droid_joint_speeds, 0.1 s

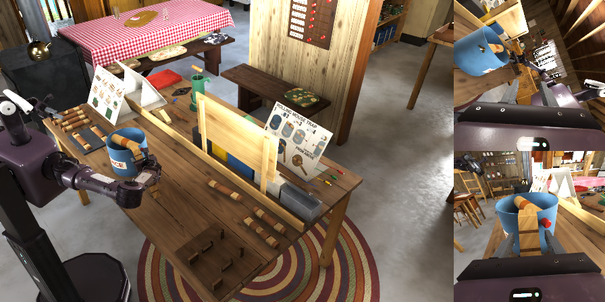R joints 88 86 -117 114 -1 34 -116, 478 -192 156, 41 87 -27, 91 -42 0, 64. L joints 80 99 -92 106 -2 82 -42, 402 288 314, 1 -100 0, -47 -1 88, 45. Torso joints 744. Base. Camera -495 -1329 1339, 66 40 -63, 51 -86 -1

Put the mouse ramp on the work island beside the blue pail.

[0.18, 0.48, 0.25, 0.15, -0.49, 0.28, -0.03, 0.42, 0.00, 0.00, 0.00, 0.00, 0.00, 0.00, 0.00, 0.59, 0.000, 0.000, 0.000, 0.00]
